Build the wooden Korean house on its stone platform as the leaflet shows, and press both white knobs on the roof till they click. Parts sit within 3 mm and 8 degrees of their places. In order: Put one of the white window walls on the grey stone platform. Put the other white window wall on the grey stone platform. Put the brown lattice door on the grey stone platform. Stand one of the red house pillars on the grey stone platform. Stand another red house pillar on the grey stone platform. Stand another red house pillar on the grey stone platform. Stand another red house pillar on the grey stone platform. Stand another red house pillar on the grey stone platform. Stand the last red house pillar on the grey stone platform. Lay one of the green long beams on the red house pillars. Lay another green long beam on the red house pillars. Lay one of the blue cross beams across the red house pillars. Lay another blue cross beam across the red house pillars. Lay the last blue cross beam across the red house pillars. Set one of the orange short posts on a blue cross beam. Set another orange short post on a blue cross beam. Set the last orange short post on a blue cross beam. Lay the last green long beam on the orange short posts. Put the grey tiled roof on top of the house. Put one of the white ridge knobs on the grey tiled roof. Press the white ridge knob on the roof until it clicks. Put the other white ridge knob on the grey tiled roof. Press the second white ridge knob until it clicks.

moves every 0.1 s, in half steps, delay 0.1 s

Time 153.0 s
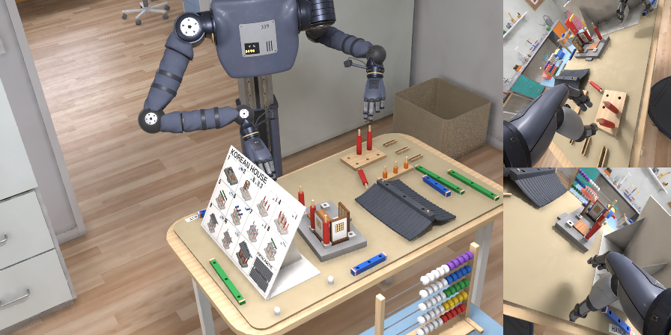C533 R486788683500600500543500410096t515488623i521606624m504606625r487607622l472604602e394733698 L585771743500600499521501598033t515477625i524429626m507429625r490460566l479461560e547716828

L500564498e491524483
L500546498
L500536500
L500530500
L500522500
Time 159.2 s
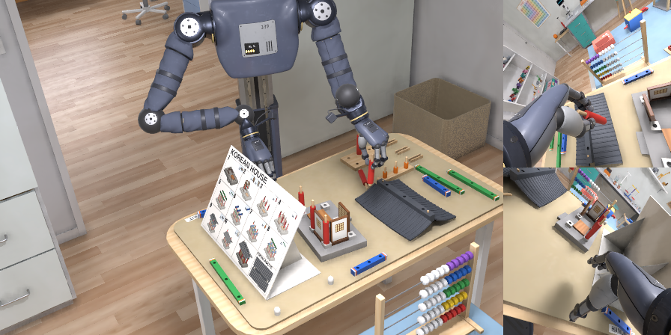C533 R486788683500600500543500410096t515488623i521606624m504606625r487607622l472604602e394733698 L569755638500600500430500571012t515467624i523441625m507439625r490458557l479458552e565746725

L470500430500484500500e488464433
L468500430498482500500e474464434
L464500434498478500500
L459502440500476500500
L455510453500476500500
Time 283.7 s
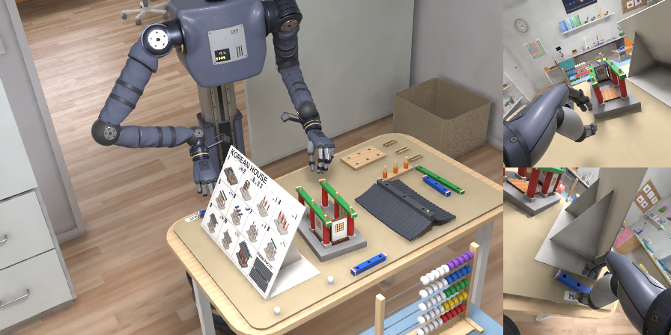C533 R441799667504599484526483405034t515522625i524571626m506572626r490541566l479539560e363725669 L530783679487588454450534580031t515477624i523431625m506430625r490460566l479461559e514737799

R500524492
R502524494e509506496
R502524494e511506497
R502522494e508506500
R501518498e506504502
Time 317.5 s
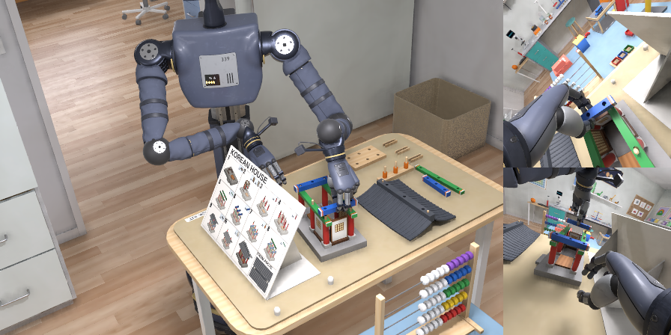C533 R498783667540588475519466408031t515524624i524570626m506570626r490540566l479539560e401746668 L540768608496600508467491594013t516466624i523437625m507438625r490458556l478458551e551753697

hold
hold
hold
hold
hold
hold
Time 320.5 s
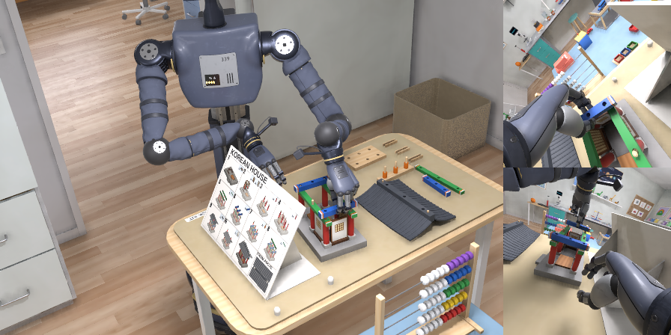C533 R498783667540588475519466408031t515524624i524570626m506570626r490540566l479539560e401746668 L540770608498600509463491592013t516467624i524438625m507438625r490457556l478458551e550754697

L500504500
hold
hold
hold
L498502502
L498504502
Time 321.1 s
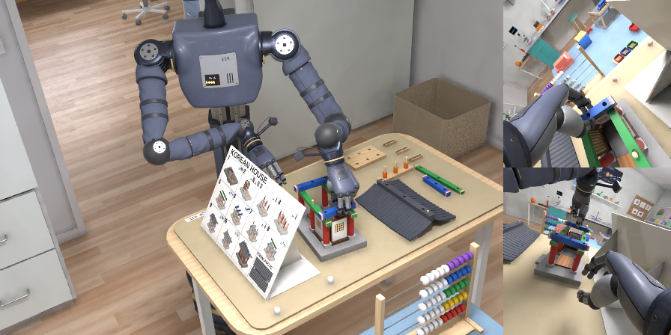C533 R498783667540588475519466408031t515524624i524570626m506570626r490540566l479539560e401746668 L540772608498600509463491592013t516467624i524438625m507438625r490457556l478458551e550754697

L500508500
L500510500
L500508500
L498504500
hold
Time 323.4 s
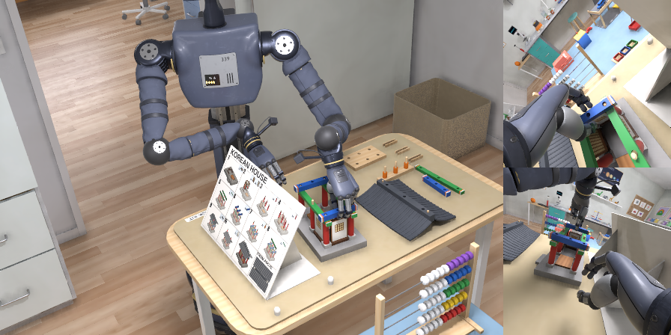C533 R498783667540588475519466408031t515524624i524570626m506570626r490540566l479539560e401746668 L540774608498600509463491592029t516475624i524431625m507431625r490458559l479460554e550754698

Li500499501r500500504l500501505
Lr500499503
Lr500500502
hold
Lr500501501
Lr500500501
L500492500r500500501
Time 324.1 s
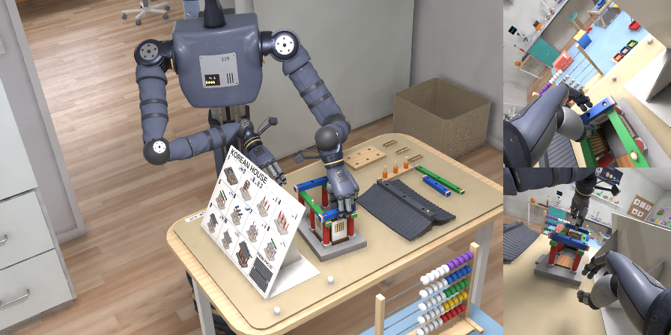C533 R498783667540588475519466408031t515524624i524570626m506570626r490540566l479539560e401746668 L540774608498600509463491592031t515476624i524430626m507430625r490460565l478461559e550755698

L500482500
L500472500
L500470502
L500474502
L500482500
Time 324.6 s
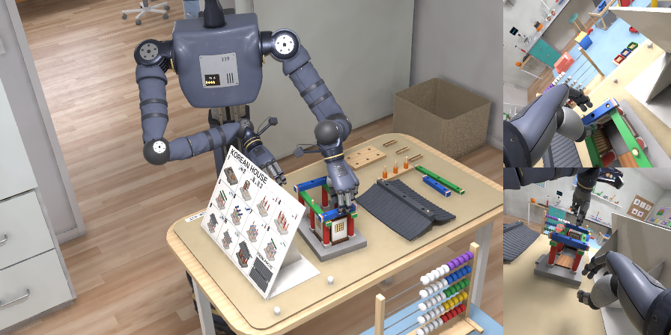C533 R498783667540588475519466408031t515524624i524570626m506570626r490540566l479539560e401746668 L540768608498600509463491592031t515476624i524430626m507430625r490460566l478461559e551753696

L500490500
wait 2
L500500500
L502500502
L515494511500494500500
L532486524498486500500
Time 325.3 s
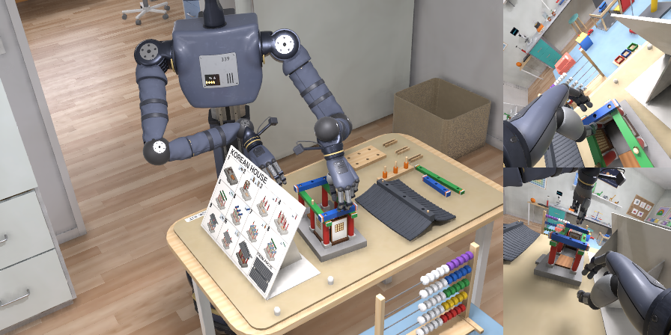C533 R498783667540588475519466408031t515524624i524570626m506570626r490540566l479539560e401746668 L540766608498600509463491592031t515476624i524430626m507430625r490460566l478461559e551753696

L549478539498480500500
L561474548496474500500
L568474552496472498500
L570476553498470498500
L568484554498470498500
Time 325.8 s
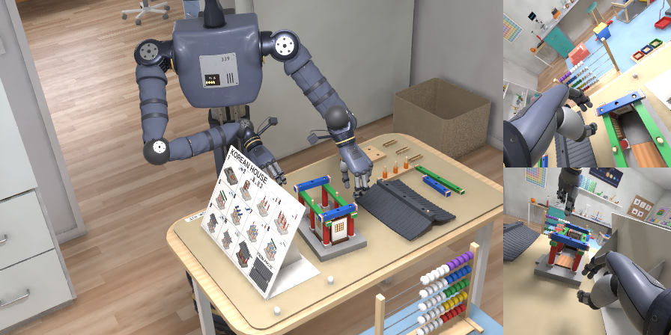C533 R498783667540588475519466408031t515524624i524570626m506570626r490540566l479539560e401746668 L556760620497600505443494582031t515476624i524430626m507430625r490460566l478461559e558753705

L566496552498468498500
L564502552500468498500
L562506550500468498500
L557508548500468498500
L557510546502468498500
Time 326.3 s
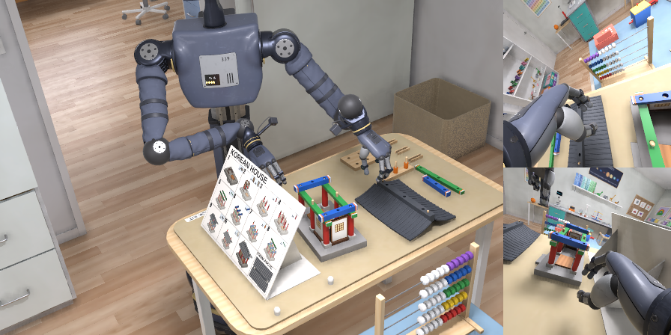C533 R498783667540588475519466408031t515524624i524570626m506570626r490540566l479539560e401746668 L571759632496600503424496564031t515476624i524430626m507430625r490460566l478461559e561753715

L557512546502468498500e508500534
L557514546500468498500e506500536
L555516546500468496500
L555516546500468496500
L555518544500468498500
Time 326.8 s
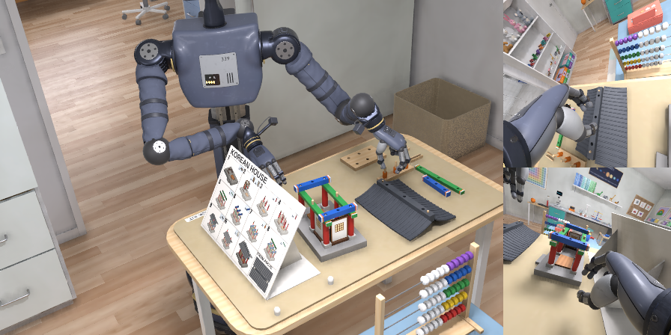C533 R498783667540588475519466408031t515524624i524570626m506570626r490540566l479539560e401746668 L587763645498600501408497539031t515476624i524430626m507430625r490460566l478461559e562754724

L555518540500468498500
L557520540500468498500
L559520540500468498500
L559522542500468498500
L559522544500468498500
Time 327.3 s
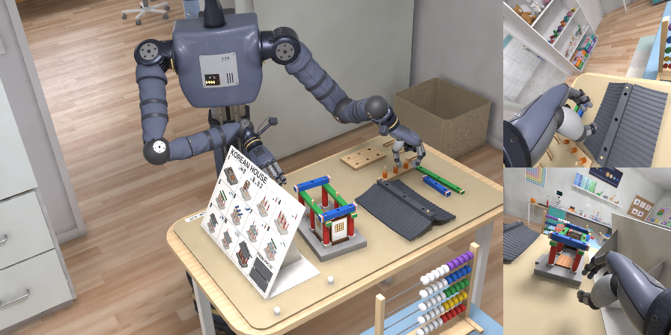C533 R498783667540588475519466408031t515524624i524570626m506570626r490540566l479539560e401746668 L602768656499600500400499509031t515476624i524430626m507430625r490460566l478461559e561755729

L561524548502468498500e505498516
L564528552502468498500e507496516
L566530552500468498500
L565534548500468500500
L559540542500470500500
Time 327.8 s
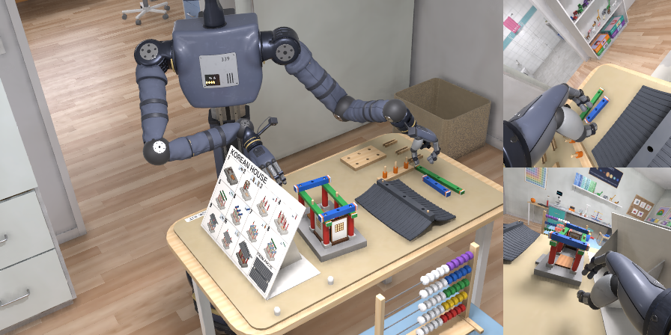C533 R498783667540588475519466408031t515524624i524570626m506570626r490540566l479539560e401746668 L620775669500600500402500479031t515476624i524430626m507430625r490460566l478461559e562755732

L552546533500470498500
L540556521502474498500
L527564510502480498500
L512558503
L504540502
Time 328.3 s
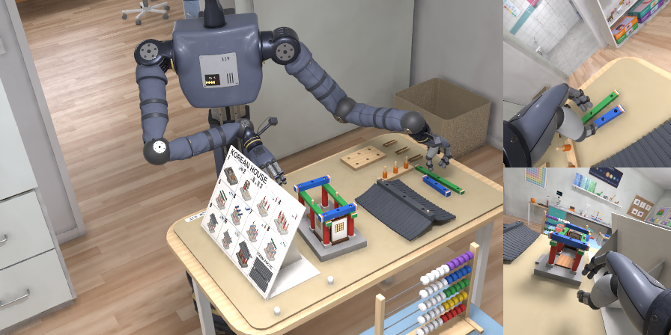C533 R498783667540588475519466408031t515524624i524570626m506570626r490540566l479539560e401746668 L632789677499600501410500456031t515476624i524430626m507430625r490460566l478461559e561756729

L500520502500500500500
hold
hold
hold
hold
hold
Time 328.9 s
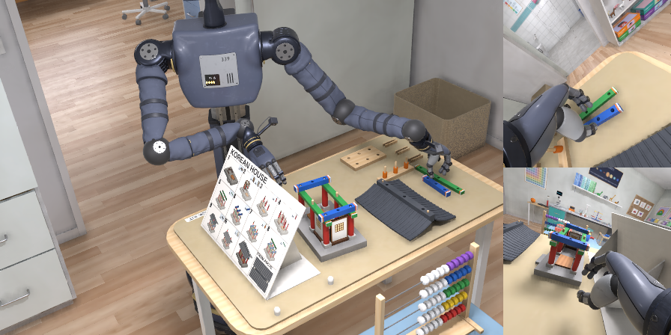C533 R498783667540588475519466408031t515524624i524570626m506570626r490540566l479539560e401746668 L633795677499600500411500455031t515476624i524430626m507430625r490460566l478461559e560757729

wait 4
L500514500
L498528500
L496534498e494504504
L496530498
L498524500
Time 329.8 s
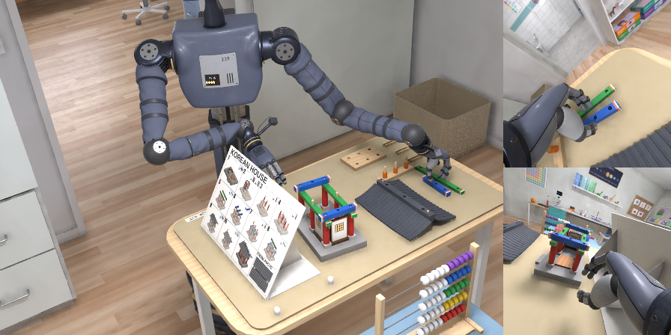C533 R498783667540588475519466408031t515524624i524570626m506570626r490540566l479539560e401746668 L632801677499600501411500455031t515476624i524430626m507430625r490460566l478461559e559757729

L498520500
L500516500
L500516500
L500514500
L498510500
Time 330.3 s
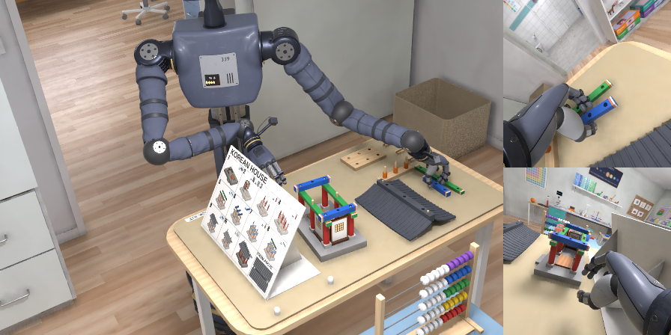C533 R498783667540588475519466408031t515524624i524570626m506570626r490540566l479539560e401746668 L632805677499600501411500455031t515476624i524430626m507430625r490460566l478461559e558758728

L498506500
hold
hold
Lm500498501
Lt500492500i500509500m500507501
Lt500489500i500513500m500511501
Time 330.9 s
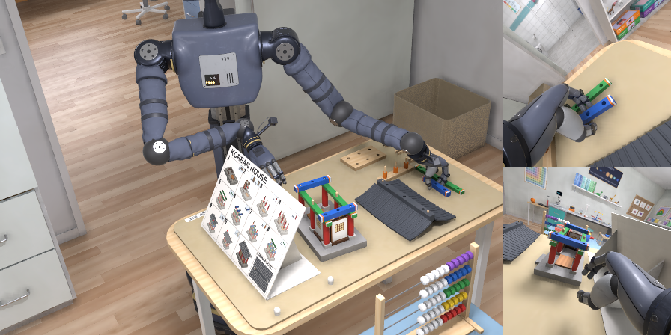C533 R498783667540588475519466408031t515524624i524570626m506570626r490540566l479539560e401746668 L632806677500600501411500455030t515476624i524430626m506431625r490460566l478461559e558758728

Lt500489500m500511500
Lt500497500
L500500500t501498499i499503499m500501499
Lt501491497i498504498m499503498r500500498l501499498
Lt502485495i498506497m499505497r500500497
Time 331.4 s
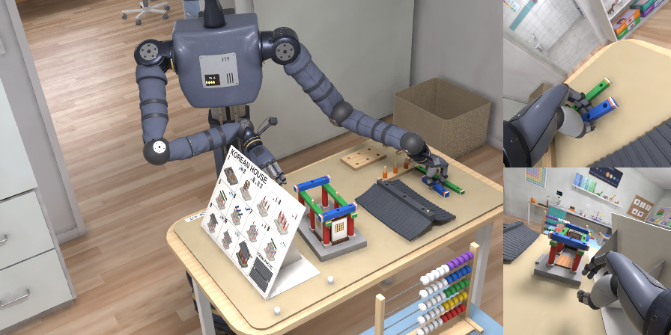C533 R498783667540588475519466408031t515524624i524570626m506570626r490540566l479539560e401746668 L632807677499600501411500455014t515470624i524440626m507440626r490460566l479461559e558758728

Ll501499497
Lt502485496i499508498m500507497r500500497
Lt501486496r500500497l500500498
Ll500500498
Li499509497r500500497l500500498
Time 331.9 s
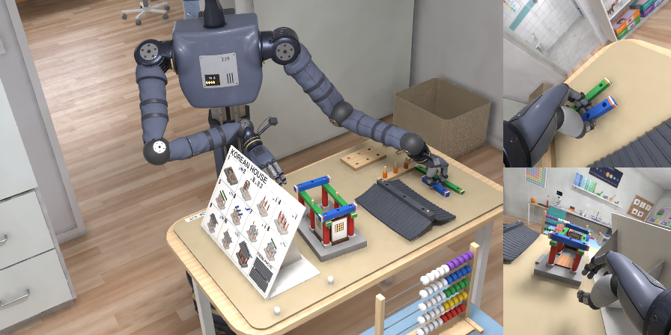C533 R498783667540588475519466408031t515524624i524570626m506570626r490540566l479539560e401746668 L632807677499600500411500455013t515468624i524440626m506440625r490460562l479460556e558758728

hold
Lr500499497l500499498
hold
L500496500
L500490500i498507497r499499498l500499498
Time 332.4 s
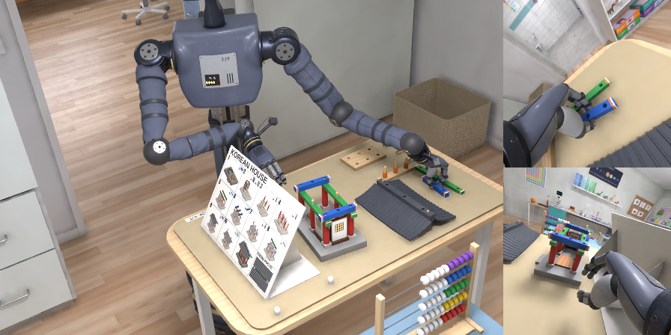C533 R498783667540588475519466408031t515524624i524570626m506570626r490540566l479539560e401746668 L632807677499600500411500455013t515468624i524441626m507440625r490459558l479459553e558758728

L500484502
L500480502
L500480500
L500482498i499508498r500499499
L500486498
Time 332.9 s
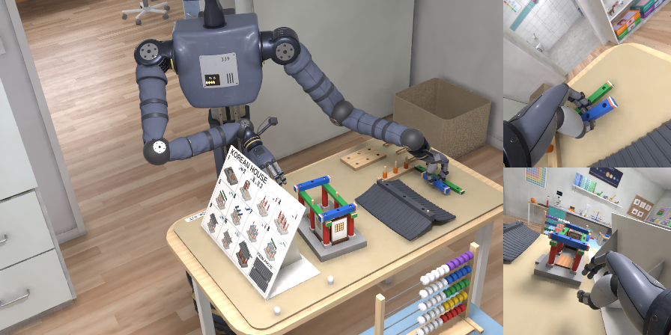C533 R498783667540588475519466408031t515524624i524570626m506570626r490540566l479539560e401746668 L632803677499600501411500455013t515468624i524440625m507440625r490458556l478458551e558758729

L500492500
hold
L498498500
hold
hold
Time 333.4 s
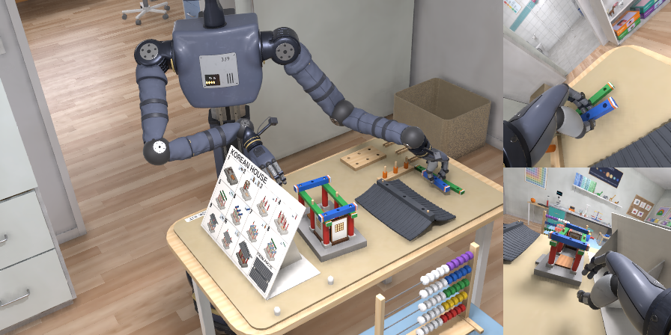C533 R498783667540588475519466408031t515524624i524570626m506570626r490540566l479539560e401746668 L632801677499600501411500455013t515468624i524440626m507440625r490458556l478458551e558758729

L500500500
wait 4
L496478498500504500500
L490452497500508500500
L482432495500512500500
L475424492500518500500e511490519
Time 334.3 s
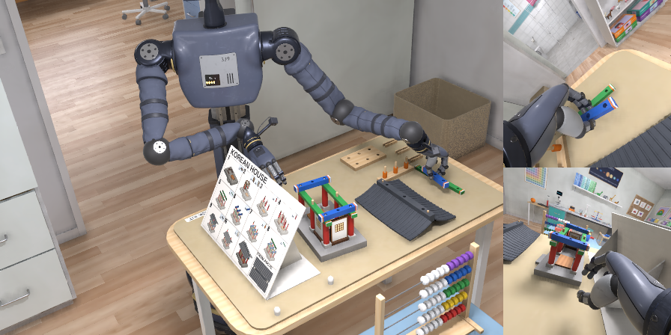C533 R498783667540588475519466408031t515524624i524570626m506570626r490540566l479539560e401746668 L631795676500600500409500458013t515468624i524440626m507440625r490458556l478458551e559757730

L469430486500524500500e512490523
L465442484500528500500
L459454481500530500500
L454460477500532502500
L448464475500532502500
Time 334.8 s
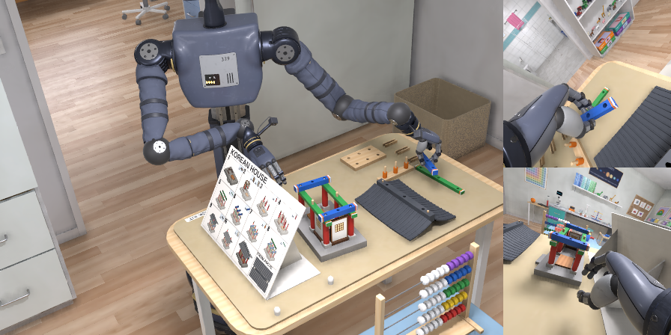C533 R498783667540588475519466408031t515524624i524570626m506570626r490540566l479539560e401746668 L621778672500600500402500481013t515468624i524440626m507440625r490458556l478458551e561756735

L444464474500532500500
L440468470500532500500
L438470466500530502500
L433472464500530502500e504496498
L433474464498532500500e506496500
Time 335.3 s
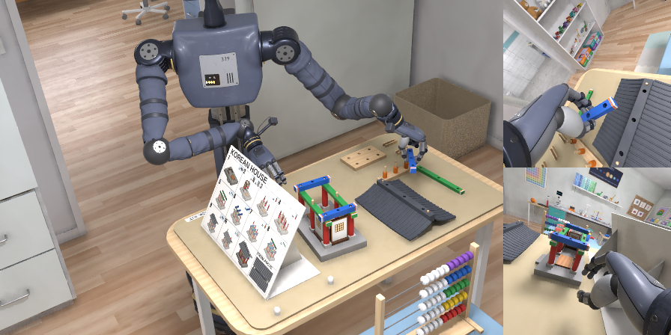C533 R498783667540588475519466408031t515524624i524570626m506570626r490540566l479539560e401746668 L605770664500600501401500511013t515468624i524440626m507440625r490458556l478458551e560756737

L436478466498532500500
L438482468500532502500
L440482470500532502500
L438486470500532502500
L436486468500532500500
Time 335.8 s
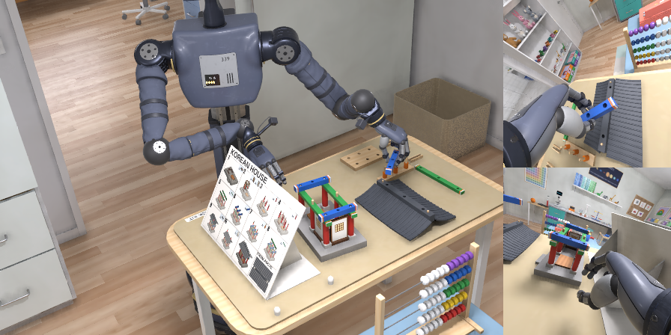C533 R498783667540588475519466408031t515524624i524570626m506570626r490540566l479539560e401746668 L588764655500600500408500540013t515468624i524440626m507440625r490458556l478458551e561755736

L436486466500532500500
L435486464498530502500
L435486464498530502500t503486495r500499500
L433488464500532500500e506494474
L431488465500532500500e506494472
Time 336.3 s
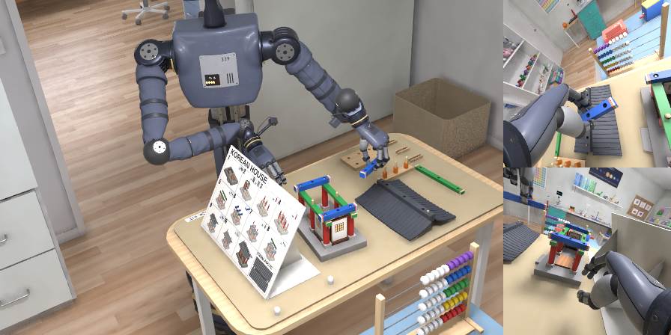C533 R498783667540588475519466408031t515524624i524570626m506570626r490540566l479539560e401746668 L569760645500600500426500567013t515468624i524440626m507440625r490457556l478458551e562755729

L431490465500532502500
L432494467500532502500
L430498467500530502500
L425500465498526502500
L423504463498522502500
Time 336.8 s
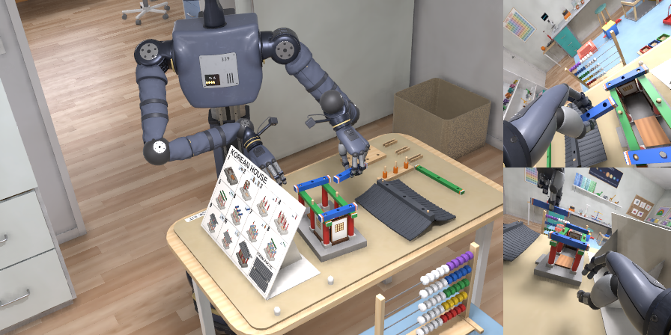C533 R498783667540588475519466408031t515524624i524570626m506570626r490540566l479539560e401746668 L552759636500600501446499584013t515468624i524440626m507440625r490457556l478458551e561755721

L425510463500518502500
L429520465500518504500
L438532468500516504500
L461536483500510502500
L484534495
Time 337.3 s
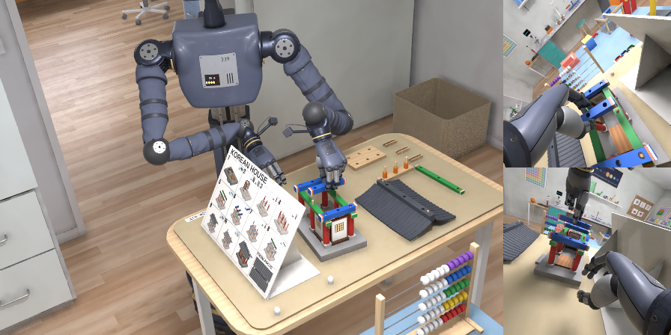C533 R498783667540588475519466408031t515524624i524570626m506570626r490540566l479539560e401746668 L533765627498600502460498592013t515468624i524440626m507440625r490457556l478458551e554757712

L496520500
Lt501486496m499506498
L500500500
hold
hold
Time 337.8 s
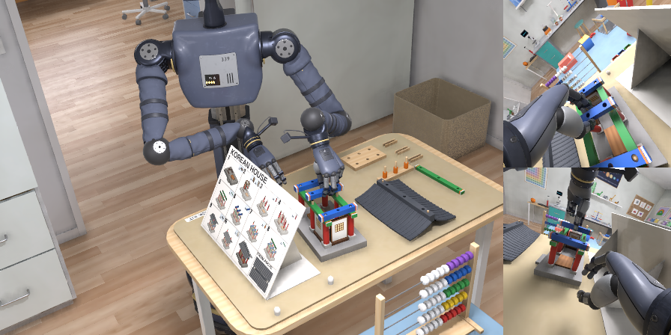C533 R498783667540588475519466408031t515524624i524570626m506570626r490540566l479539560e401746668 L532768627498600501461498592013t515468624i524440626m506440626r490457556l478458551e553759713

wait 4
L500500500500500498500
L500502500498500496500
L500504502496500496500
L498506504496502496500
hold
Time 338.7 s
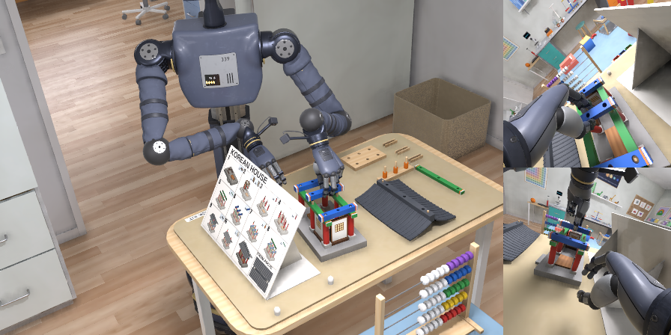C533 R498783667540588475519466408031t515524624i524570626m506570626r490540566l479539560e401746668 L532769627500600499461501592013t515468624i524440626m506440626r490457556l478458551e553759715

L500502502498500498500
L500500500
hold
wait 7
L500502500
hold
